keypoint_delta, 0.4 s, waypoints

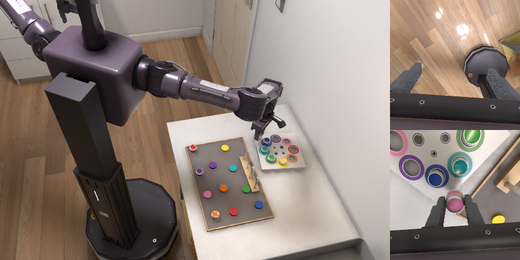R 308 1212 977, -1 100 0, -62 -1 -78, 31. L -554 959 1447, 0 100 0, 92 0 -38, 110. Base. Camera 1302, 1 77 64, 100 -2 0

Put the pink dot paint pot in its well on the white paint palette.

R598504518496499492507500506 L499500500 B500500500
